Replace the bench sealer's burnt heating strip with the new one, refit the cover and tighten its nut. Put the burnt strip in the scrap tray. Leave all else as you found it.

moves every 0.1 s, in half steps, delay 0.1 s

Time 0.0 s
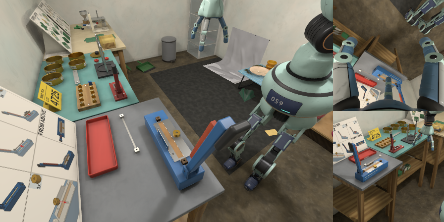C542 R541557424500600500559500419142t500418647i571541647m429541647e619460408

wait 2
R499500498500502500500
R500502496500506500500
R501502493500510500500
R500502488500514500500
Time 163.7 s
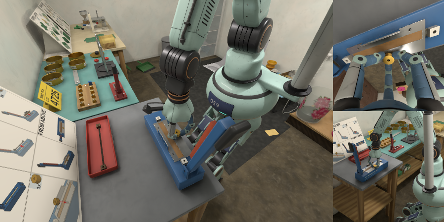C542 R508604340500600500541500591019t500483646i516509646m485509646e539469376

hold
hold
R500496500
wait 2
Rt500511495i487493493m515491492
Rt500504499i495497498m505497498
Rt500499500i501500500m499500500
Rt500497500i503502500m497501500
Rt500495499i504502499m496502499
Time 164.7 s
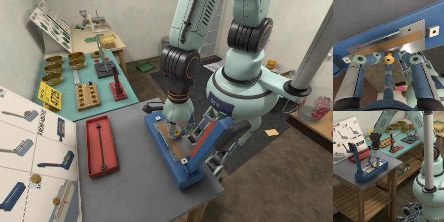C542 R508604340500600500540500592021t500481647i517510647m484509647e539468376

Rt500490499i509505499m490506499
Rt500492500i507504500m492505500
hold
R500500500500496500500m498501500
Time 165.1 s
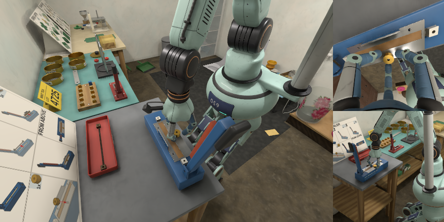C542 R508603340500600500540500592039t500472646i523513646m476513646e540468376

R500500500500484500500
R500500500500466500500
R500500500500436500500
R500500500500410500500
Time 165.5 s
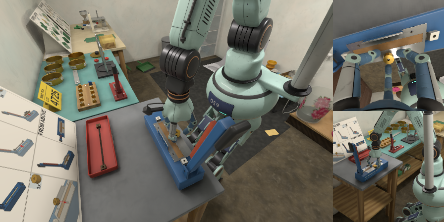C542 R508603340500600500528500596042t500471646i525514646m475514646e540468376

R500500500500398500500
R500500500500394500500
R500500500500396500500
R500500500500396500500
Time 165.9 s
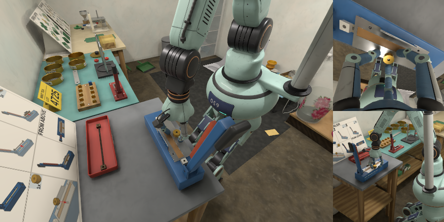C542 R508603340500600500455500589042t500471646i525514646m474514646e540468376

R500500500500396500500
R500500500500396500500
R500500500500396500500
R500500500500396500500
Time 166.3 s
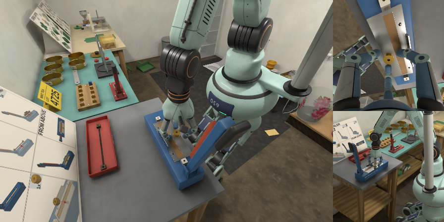C542 R508603340500600500405500531042t500471646i525514646m474514646e540468376

R500500500500396500500
R500500500502396499500
R500500500502396499500
R500500500500396500500
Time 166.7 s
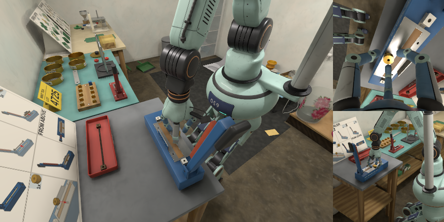C542 R508603340500600500412500453042t500471646i525514646m474514646e540468376

R500500500500396500500
R500500500500396500500
R500500500500394500500
R500500500500394500500
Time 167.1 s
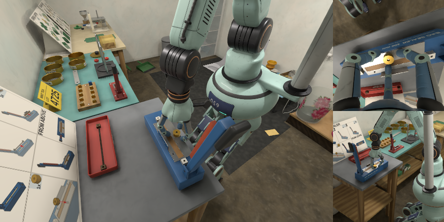C542 R508603340500600500472500404042t500471646i525514646m474514646e540468376

R500500500500396500500
R500500500500394500500
R500500500500396500500
R500500500500396500500
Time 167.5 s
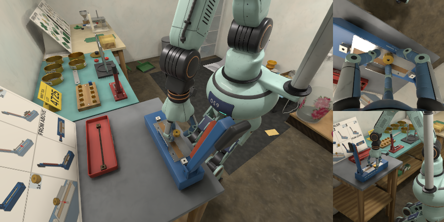C542 R508603340500600500550500413042t500471646i525514646m474514646e540468376

R500500500501394502500
R500500500501396502500
R500500500500396500500
R500500500500396500500
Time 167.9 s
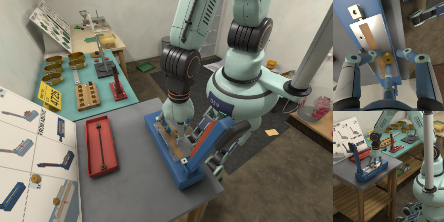C542 R508603340499600500597501475042t500471646i525514646m474514646e540468376

R500500500500394500500
R500500500500400500500
R500500500500438500500
hold
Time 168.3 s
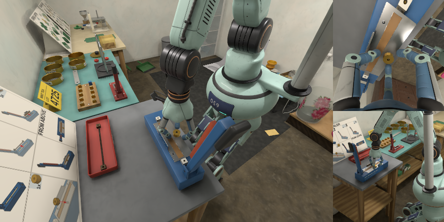C542 R508603340500600500587500550042t500471646i525514646m474514646e540468376

R500500500500498500500
Rt500505500i497498500m504498500
hold
Rt500505500i497498500m504498500
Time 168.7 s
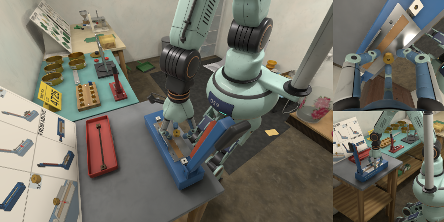C542 R508603340500600500582500558041t500472646i525514646m475514646e540468376

Rt500505500i497498500m504498500
Rt500505500i497498500m504498500
Rt500505500i496498500m504498500
Rt500505500m504498500
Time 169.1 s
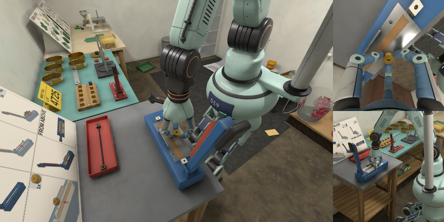C542 R508603340500600500582500558029t500479646i521512646m480511646e540468376

Rt500500501i496498500m504498500
Rt500499500m504498500
Ri496498500m502499500
Rt500506497i496498498m505497497
Rt500515494i486492492m515492491
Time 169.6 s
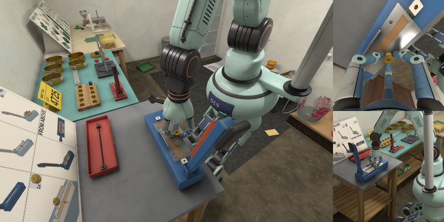C542 R508603340500600500582500558023t500480647i517510647m484509647e540468376

Rt500521490i478488486m523487485
Rt500516493i482490490m519490489
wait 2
R501500502500544500500
R501500502500590500500
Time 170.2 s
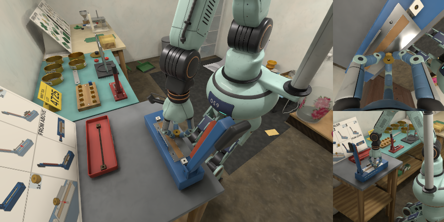C542 R508604340500600500582500558019t500483646i516509646m485509646e540468376

R501500502500606500500t500516492i481490489m519488489
R501500502500606500500t500518491i479489487m521487487
R501500502500608500500t500520489i477487485m524486484
R501498502500606500500t500521489i476487484m525486483
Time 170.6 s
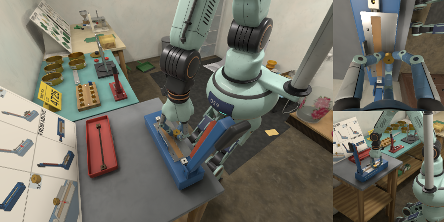C542 R508604340499600500599501487019t500483646i516509646m485509646e540468376

R502498499500608500500
R502500499499608498500
R503498501499610498500
R503498501500608500500
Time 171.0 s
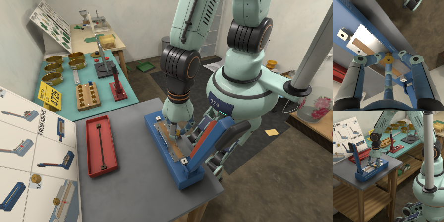C542 R508604340500600500558500419019t500483646i515509645m485509646e539468376

R502500499500606500500
R502498499500606500500
R502498499500608500500
R502498499500608500500
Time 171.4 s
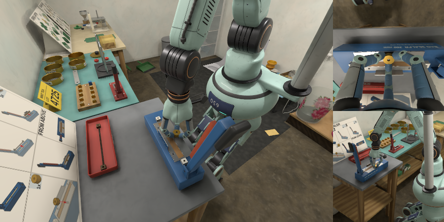C542 R508604340500600500481500402019t500483646i515510645m485509646e540468376

R502498499498608501500
R500498500498608501500
R500498500498608501500
R499500498500606500500
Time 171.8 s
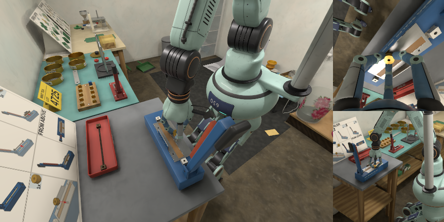C542 R508604340500600500414500448019t500483646i515510645m485509646e540468376

R499498498500606500500
R500498500498608501500
R500500500498608501500
R500500500498608501500
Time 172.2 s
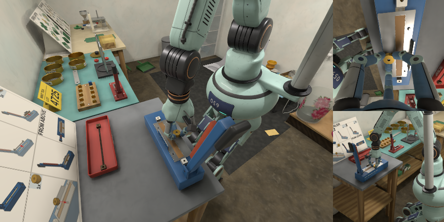C542 R508604340500600500404500526019t500483646i515509645m485509646e539468376

R500498500500606500500
R500498500500608500500
R500500500500608500500
R500500500500606500500
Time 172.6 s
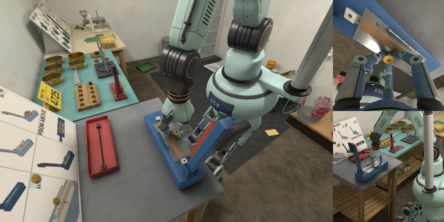C542 R508604340500600500454500589019t500483646i516509645m485509646e539468376

R500498500500608500500
R500498500500602500500
R501498502501562502500
R501498502501520502500
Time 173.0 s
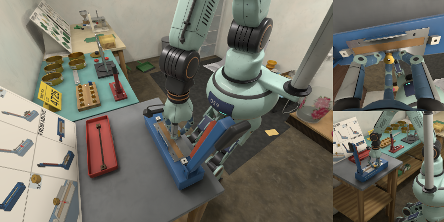C542 R508604340500600500532500595019t500483646i516509645m485509646e539468376

hold
Ri475488484
Rt500516492i481491489m519489488
Rt500506498i493497497m507496497
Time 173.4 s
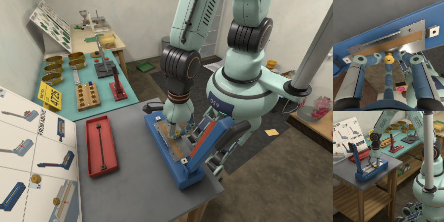C542 R508604340499600500540500592019t500483646i515509645m485509646e540468376

Rt500499500i501500500m499501500
Rt500497500i503501500m497502500
Rt500495500i504502500m496503500
R500500500t500489499i509505500m491505500
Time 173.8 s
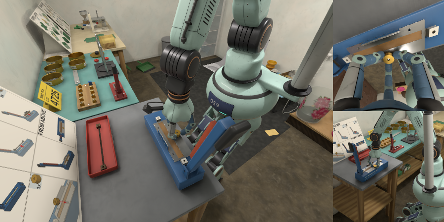C542 R508604340499600500540500592024t500480647i518511646m483510646e540468376

Ri507504500
Rt500494500i505502501
R500500500500498500500m498501500
R500500500500484500500
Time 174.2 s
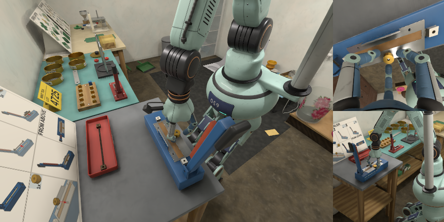C542 R508604340499600500540500592042t500470646i525514646m475515646e540468376

R500500500500466500500t500501500
R500500500500440500500
R500500500500416500500
R500500500500408500500
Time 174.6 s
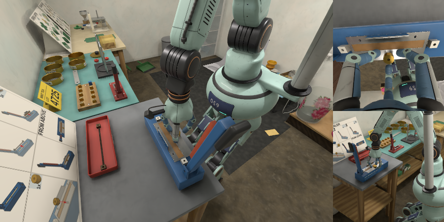C542 R508604340499600500505500600042t500471646i525514647m475515646e540468376

R500500500500404500500
R500500500502402499500
R500500500502404499500
R500500500499404498500
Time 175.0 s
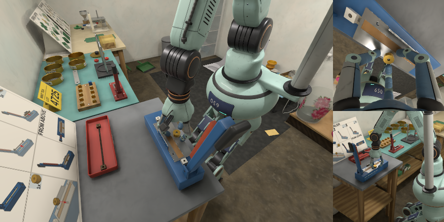C542 R508604340499600501437499578042t500471646i525514647m475515646e540468376

R500500500499404498500
R500500500500404500500
R500500500500402500500
R500500500500404500500
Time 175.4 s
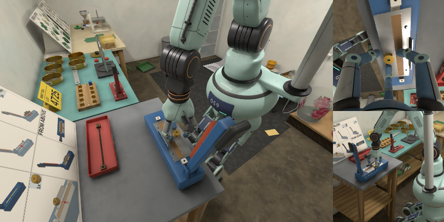C542 R508604340500600500401500516042t500471646i525514647m475515646e540468376

R500500500500404500500
R500500500500404500500
R500500500500404500500
R500500500500404500500
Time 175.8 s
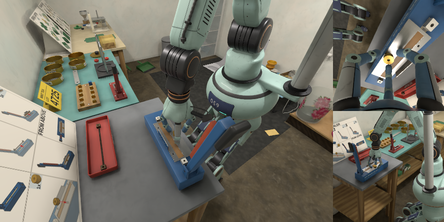C542 R508604340500600500416500446042t500471646i525514647m475515646e540468376

R500500500500404500500
R500500500502402499500
R500500500502404499500
R500500500500404500500
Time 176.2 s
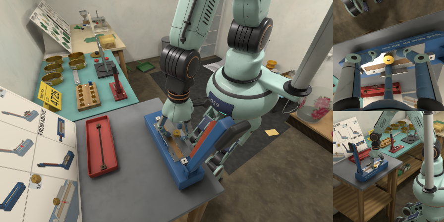C542 R508604340500600500475500403042t500471646i525514647m475515646e540468376

R498500501500406500500
R498500501500404500500
R500500500500410500500
R500500500500444500500
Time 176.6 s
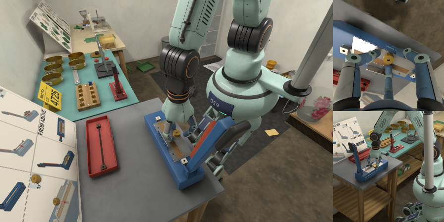C542 R508604340500600500545500411042t500471646i525514647m475515646e539468376

R500500500500480500500
hold
Rt500505500i495498500m503498500
hold
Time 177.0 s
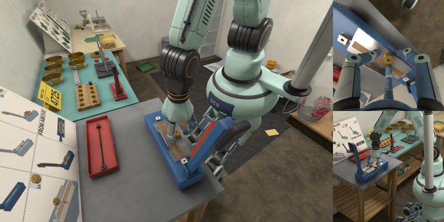C542 R508604340500600500560500420042t500471646i525514647m475515646e539468376

Rt500505500i495498500m503498500
Rt500505500i495497500m504498500
Rt500505500i495497500m504498500
Rt500505500i495497500m504498500
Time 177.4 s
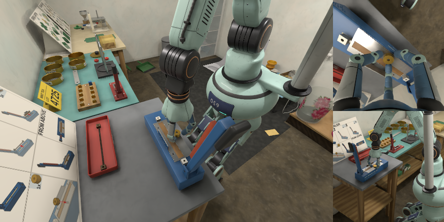C542 R508604340500600500559500420030t500478646i519511647m479512646e539468376

Rt500505500i495497499m504497500
Rt500502500i495497499m504497500
Rt500499500i499500500
Rt500509496i489493494m510494495
Rt500527484i469482476m530483478
Rt500539472i457475455m542476458
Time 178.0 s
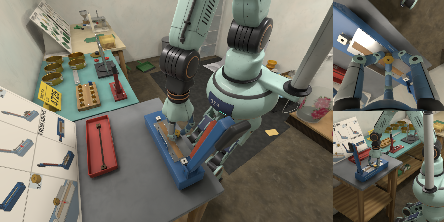C542 R508603340500600500559500420022t500481647i516509647m483510647e539468376

Rt500533477i461478464m537478466
Rt500531479i463478467m535479469
Rt500530480m535479470
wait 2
R501498497500546500500
R501498497500592500500
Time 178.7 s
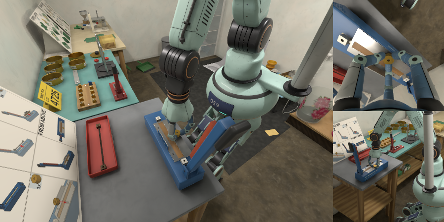C542 R508604340500600500559500420018t500484645i514509646m485509645e539468376

R501498497499606503500t500532478i461478464m537478467
R499498498499608503500t500536474i458476457m540476460
R500498500500608500500t500539469i456475450m542474453
R500498500499608498500t500540467i454474447m543474450
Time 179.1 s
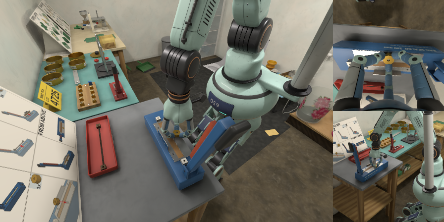C542 R508604340499600500489500401018t500484645i515508646m485510645e539468376

R500498500500610500500
R500498500500600500500
R499498498498560501500
R500498500500522500500
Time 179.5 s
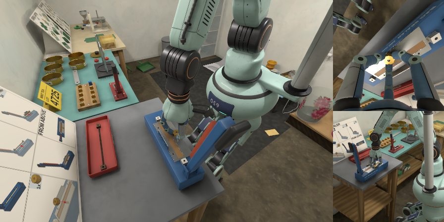C542 R508604340500600500421500438017t500484645i515508646m485510645e539469376

R500498500500504500500
Rt500537471i455474450m542473454
R500498500500506500500t500533476i459476459m538475462
R500498500500538500500t500529481i463479467m534478470
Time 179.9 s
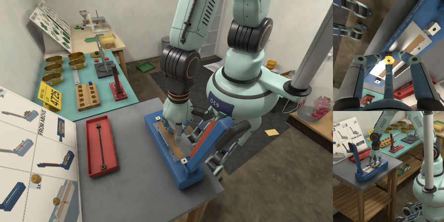C542 R508604340500600500415500447017t500484645i515508646m485510645e539468376

R500498500500566500500m534478470
R500498500500550500500
Rt500532479i461478464m536477467
hold
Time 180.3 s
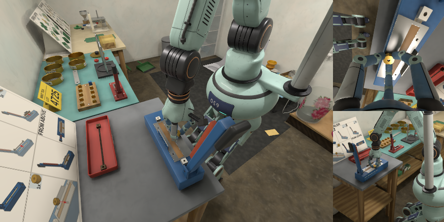C542 R508604340500600500403500478018t500484645i515508646m485510645e539468376

Rt500530481i462479467m534478470
R500498500500506500500
R500498500500540500500
R498498501500568500500
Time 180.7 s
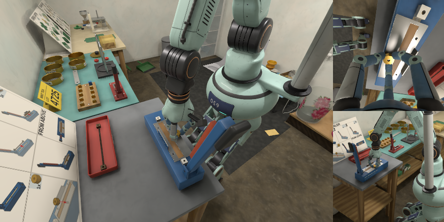C542 R508604340500600500402500480018t500484645i514509646m485509645e539468376

R500498500500548500500
R500498500500516500500t500534476i459477460m538476463
hold
Rt500530480i463478467m535478470
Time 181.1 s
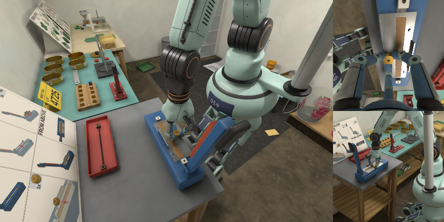C542 R508604340500600500401500513018t500484646i514509646m485509645e539468376

R501498502500506500500
R501498502500538500500
R500498500500566500500
R500498500500550500500t500532478i460478463m536477466
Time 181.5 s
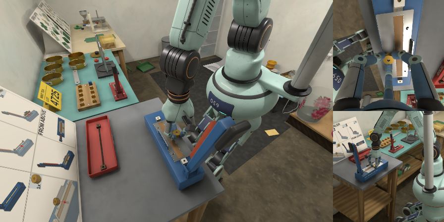C542 R508604340500600500403500526018t500484646i515508646m485510645e539468376

Rt500530481i462479467m534478470
hold
Rt501534476i459477460m537476463
R501498502500508500500t501539470i455475450m542473454
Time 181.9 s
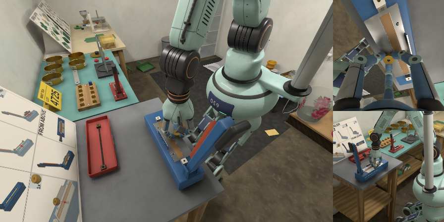C542 R508604340500600500411500546018t500484646i515508646m485510645e539468376

R501498502500544500500t501540467i454475446m543473450
R500498500502574499500t501540468
R500498500502556499500t501540468i454475447
Rt501538470i454476450m540472454
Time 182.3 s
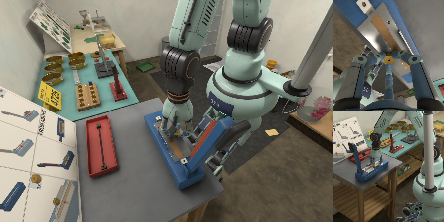C542 R508604340500600500429500571017t500484645i515507646m486510645e539469376

hold
Rt501539468i452477446m540471451
R500498500500508500500t501539468
R500498500500544500500t501539468m540470451
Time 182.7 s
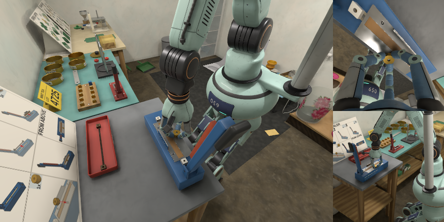C542 R508604340500600500435500576017t500484645i516506646m487511645e539469376

R498498501500574500500
R498498501500554500500
R500496500500520500500
hold
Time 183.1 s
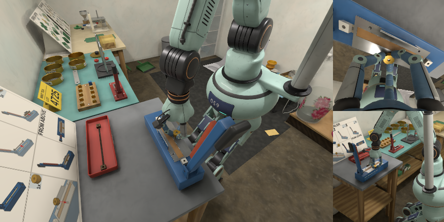C542 R508604340500600500467500594017t500484645i517506646m488511645e539469376

R498498501t501539469i451479447m538468452
R498498501500504500500t501539469i450480447
R498496501500524500500t501539468i450480446
R498498501500540500500t501539468
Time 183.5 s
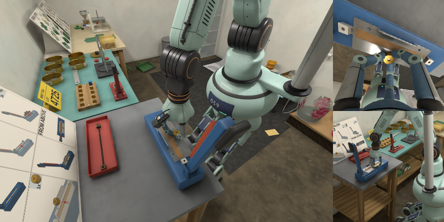C542 R508604340500600500469500595017t500484645i517505646m488512645e539468376

R500498500500530500500t501539468
Rt502539468m538467451
R498498501502504499500t502539468i450480446
Rt502539468m537466451
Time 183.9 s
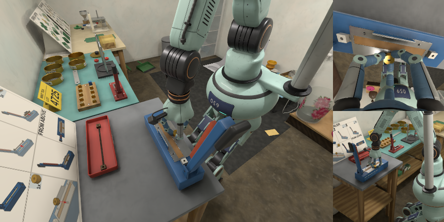C542 R508604340500600500488500599018t500484645i517505646m488512645e539468376

R501498502500502500500t502539468i450481446
Rt502539468
Rt502539468m537465451
R501498502500506500500t502539468
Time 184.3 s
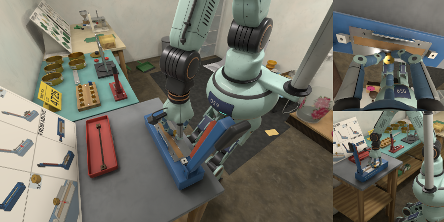C542 R508604340500600500488500599018t500484645i517505646m488512645e539468376

R501498502500526500500t502539468i450482445
R501498502500542500500t502539468
R503498501502532499500t502539469i450483447m537464450
Rt502539469i450485448m536462450
